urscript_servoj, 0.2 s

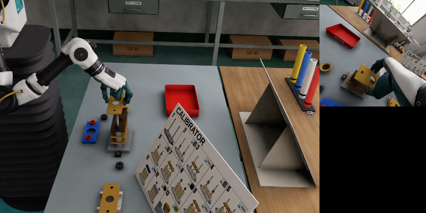R joints 7 31 125 23 -91 22, 442 -333 983, 0 0 -100, 99 -10 0, 46, tips 15 16 124, 24 77 125, 6 77 126, -10 42 56, -22 42 51. Torso joints 400. Base. Camera 498 -1347 1683, 8 81 -58, 100 -8 3
servoj([0.1147, 0.5369, 2.1761, 0.3954, -1.5853, 0.3763])
rq_move(132)
set_thumb([0.015, 0.016, 0.124])
set_index([0.024, 0.077, 0.125])
set_middle([0.006, 0.077, 0.126])
set_ring([-0.010, 0.042, 0.056])
set_little([-0.022, 0.042, 0.051])
set_torso([0.400])
set_base([0.000, 0.000, 0.0000])

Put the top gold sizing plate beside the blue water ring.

servoj([0.0597, 0.5208, 2.2701, 0.3534, -1.6302, 0.3933])
rq_move(171)
set_thumb([0.017, 0.044, 0.117])
set_index([0.022, 0.062, 0.122])
set_middle([0.005, 0.062, 0.121])
set_little([-0.021, 0.041, 0.051])
